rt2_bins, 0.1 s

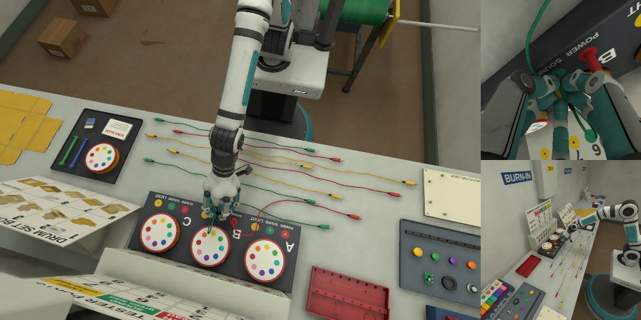R 689 -25 76, 58 -3 -81, 81 -1 58, 18, tips 0 -16 147, 15 -5 147, 10 14 147, -10 14 147, -15 -5 147. Base. Camera 808 116 819, -37 -15 -92, -24 97 -6

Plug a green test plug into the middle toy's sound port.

0 129 129 130 128 128 128 251 128 128 128 128 128 128 128 128 128 128 128 128 128 128 128 128 128 128
